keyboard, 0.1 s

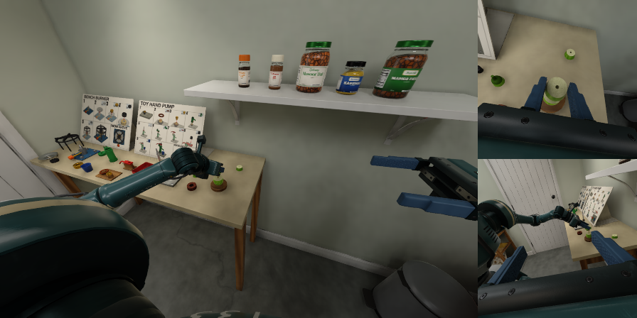R 283 194 224, -95 8 31, 31 5 95, 110. L -89 396 509, 30 66 69, 92 0 -40, 36. Base. Camera 1276, 0 56 83, 100 0 0

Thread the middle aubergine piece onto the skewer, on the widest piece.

L> f5 x8
